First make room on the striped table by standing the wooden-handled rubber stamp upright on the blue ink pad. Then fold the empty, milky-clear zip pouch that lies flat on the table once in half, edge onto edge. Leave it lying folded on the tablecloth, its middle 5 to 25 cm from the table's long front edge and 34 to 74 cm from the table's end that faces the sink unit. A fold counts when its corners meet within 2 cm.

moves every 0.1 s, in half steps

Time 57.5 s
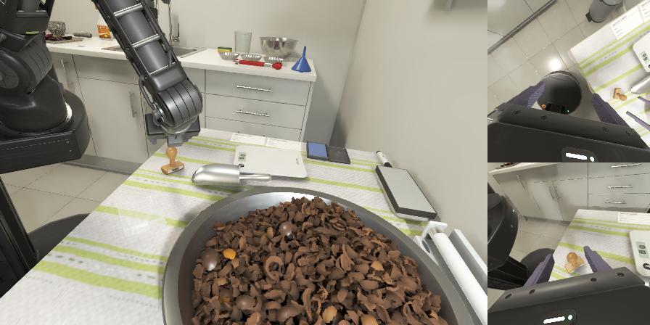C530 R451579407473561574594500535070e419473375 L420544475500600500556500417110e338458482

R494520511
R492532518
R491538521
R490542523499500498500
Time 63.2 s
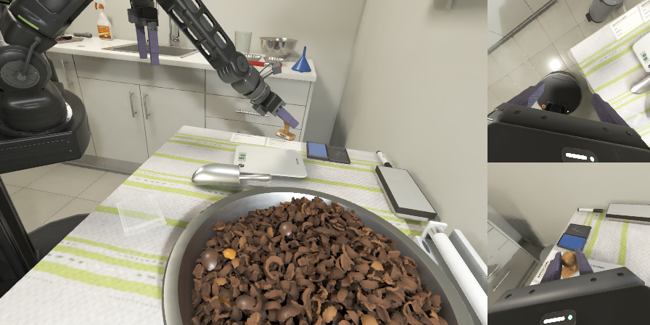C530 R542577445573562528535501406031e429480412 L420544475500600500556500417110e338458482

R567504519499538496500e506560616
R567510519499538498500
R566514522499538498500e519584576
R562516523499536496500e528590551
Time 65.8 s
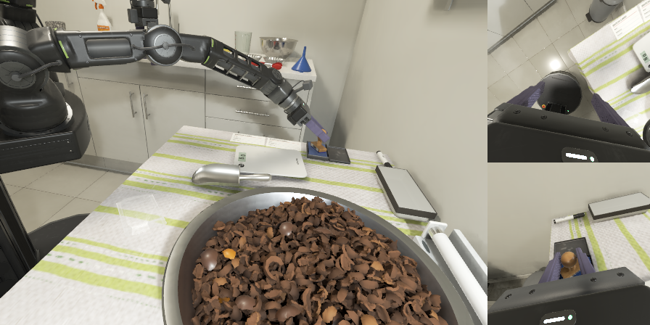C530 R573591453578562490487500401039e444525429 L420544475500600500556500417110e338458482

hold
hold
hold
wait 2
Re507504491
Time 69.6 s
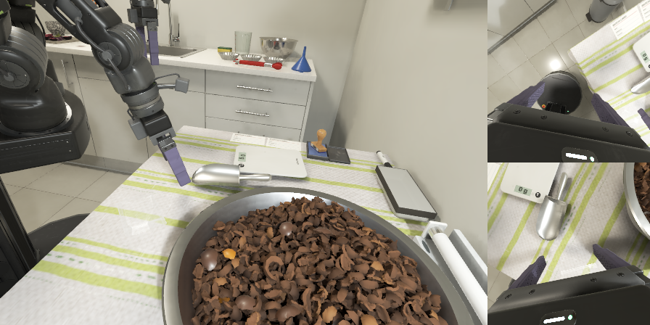C530 R461585375525596512549498413110e381463364 L420544475500600500556500417110e338458482

R421538440482494531500
R426546447484494530500
R436544456487496527500
R453532467491498521500
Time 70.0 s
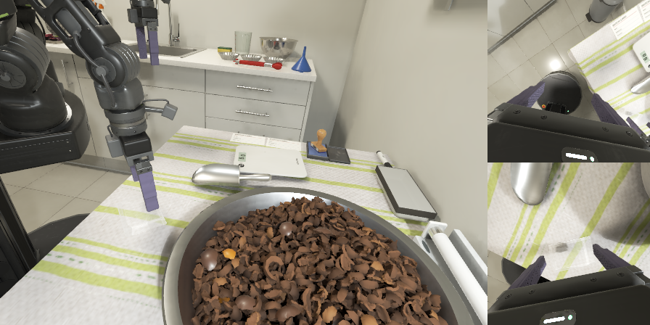C530 R446595364504600503552500415110e387462367 L420544475500600500556500417110e338458482

R472518478492500514500
R488508492
R496500500499500503500
hold
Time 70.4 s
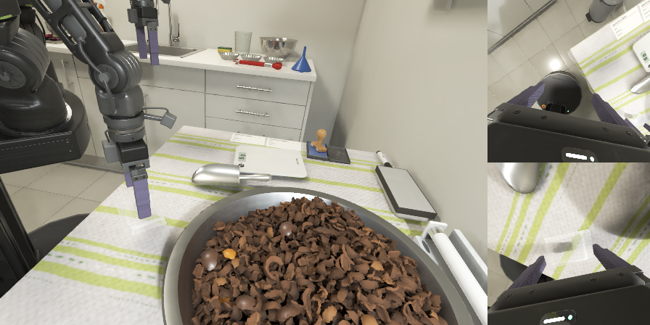C530 R444596362500600500553500415110e390463368 L420544475500600500556500417110e338458482

R498498501
R498502501
R500512500
R500524500
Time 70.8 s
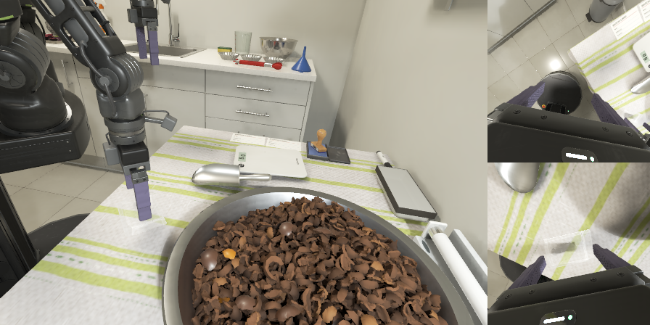C530 R444599362500600500553500415110e392463369 L420544475500600500556500417110e338458482

R500534500499502498500
R499534498
R499528498
R499518498
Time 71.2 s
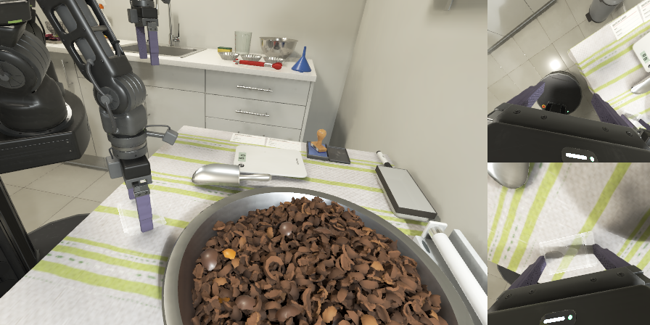C530 R444606362500600500552500414110e401464371 L420544475500600500556500417110e338458482

R497512499
R498508501
hold
R498506501
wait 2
R498506501500500500490
R498506501500500500490
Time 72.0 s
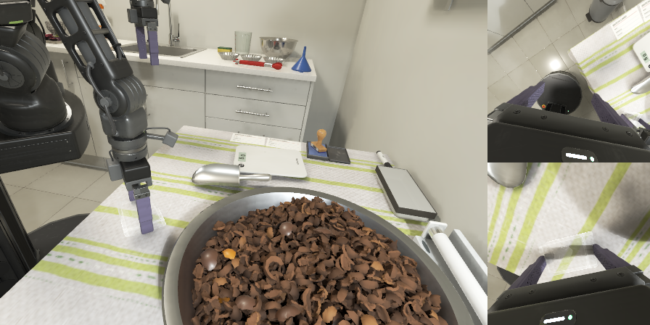C530 R444606362500600500552500414110e403465372 L420544475500600500556500417110e338458482

R498506501500500500490
hold
hold
R496506501500500500490
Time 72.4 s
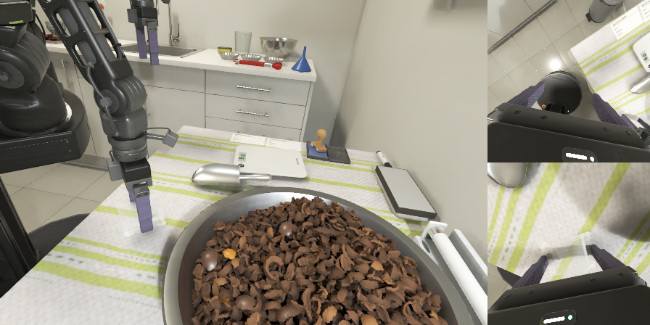C530 R444606362500600500552500414096e403465372 L420544475500600500556500417110e338458482

R496506501500500500490
R498506501500500500490
hold
hold
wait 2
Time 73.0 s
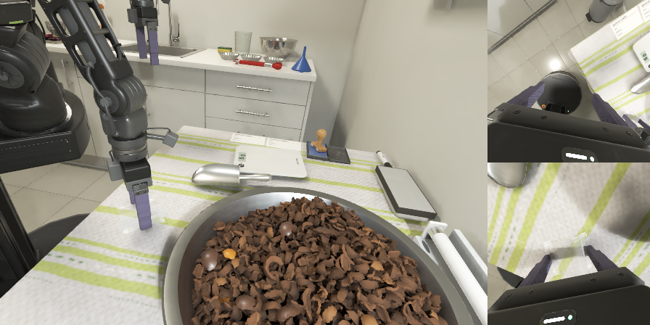C530 R444606362500600500552500414084e403465372 L420544475500600500556500417110e338458482

R496506501500500500468
hold
hold
hold
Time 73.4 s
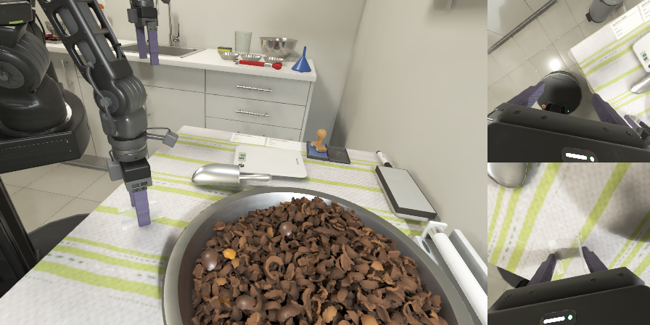C530 R444606362500600500552500414058e403465372 L420544475500600500556500417110e338458482

hold
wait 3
R498506501500500500490
R498506501500500500490
R498506501500500500490
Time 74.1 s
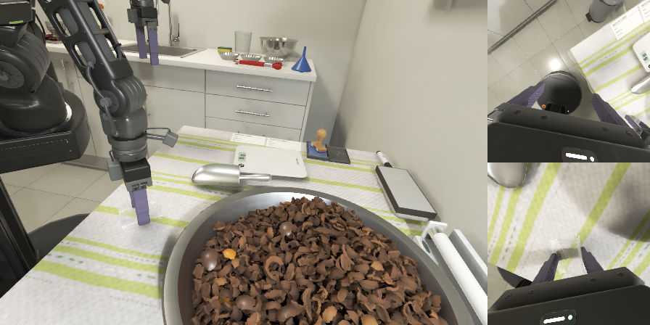C530 R444606362500600501552500414049e403465372 L420544475500600500556500417110e338458482

hold
R496506501500500500490
R496506501500500500490
R498506501498500501497
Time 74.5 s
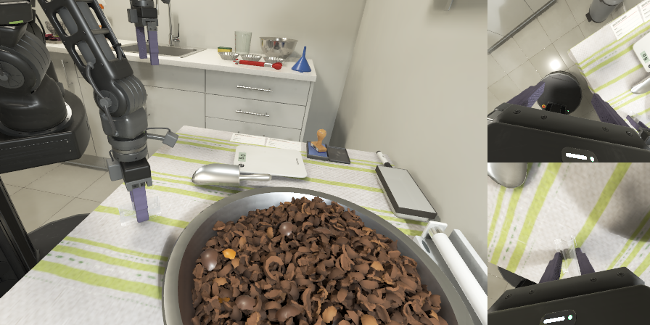C530 R444606362500600501552501414033e403465372 L420544475500600500556500417110e338458482

hold
R498506501499500498497
hold
hold
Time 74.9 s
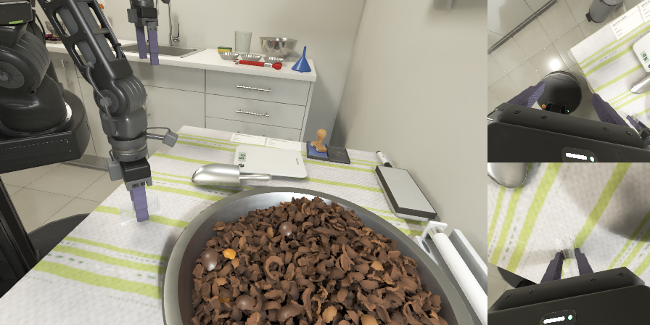C530 R444606362500600500552500414030e403465372 L420544475500600500556500417110e338458482

R498504501500500500490
R498504501500500500490
R497502499498500501490
R497500499498500501490
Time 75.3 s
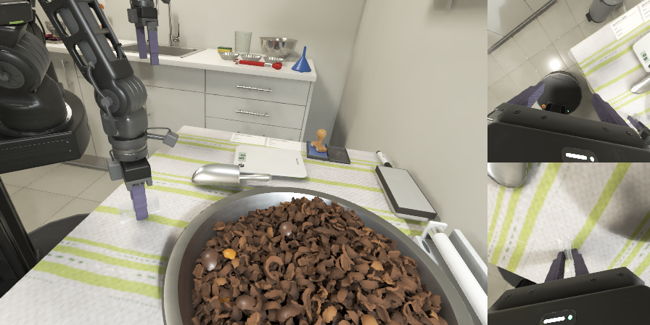C530 R444606362500600500552500414020e403465372 L420544475500600500556500417110e338458482

R498498501500500500490
R498496501499500498490
R498494501499500498492
R498494501500500500495
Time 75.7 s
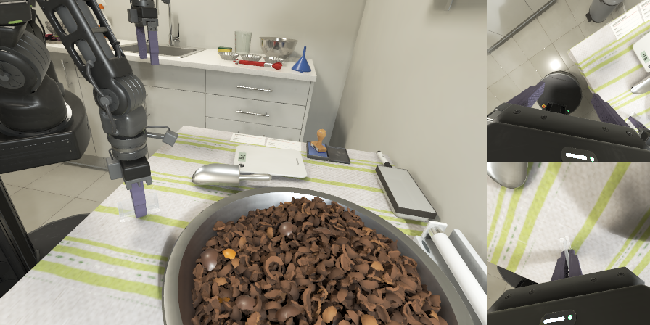C530 R444605362500600500552500414003e402465372 L420544475500600500556500417110e338458482

hold
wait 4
R498498501500500500540
R498498501500500500540
R498498501500500500540
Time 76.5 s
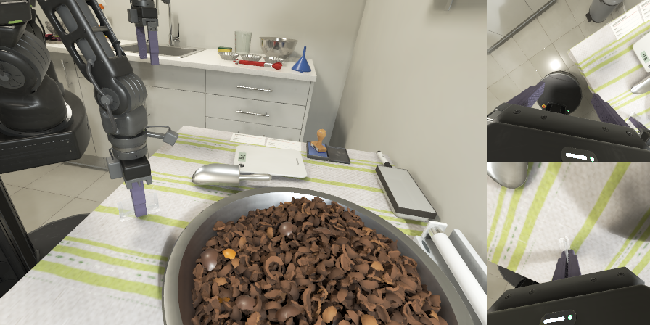C530 R444605362500600500552500414007e402465372 L420544475500600500556500417110e338458482

R498500501500500500540
R498500501499500498540
R498498501499500498540
R498498501500500500540
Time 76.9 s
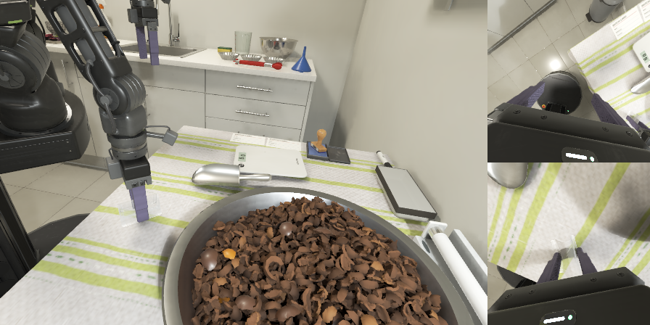C530 R444605362500600500552500414043e401465372 L420544475500600500556500417110e338458482

R498498501500500500540
R498498501500500500540
R498498501500500500536
hold
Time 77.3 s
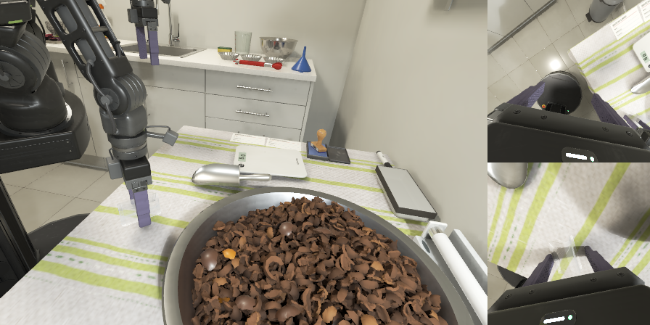C530 R444605362500600500552500414078e402465372 L420544475500600500556500417110e338458482

hold
hold
hold
R498496501
R498490501
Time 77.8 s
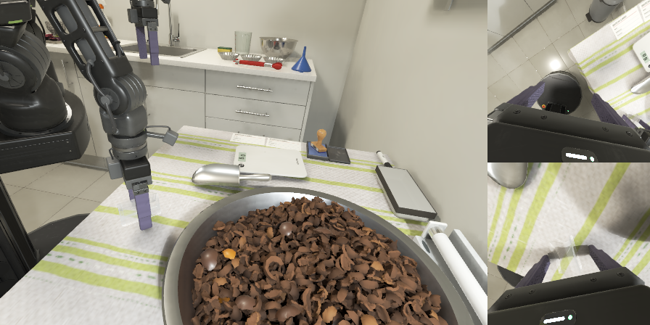C530 R444605362500600500552500414092e401465372 L420544475500600500556500417110e338458482

R498482501
R496476501
R496476501
R496480501
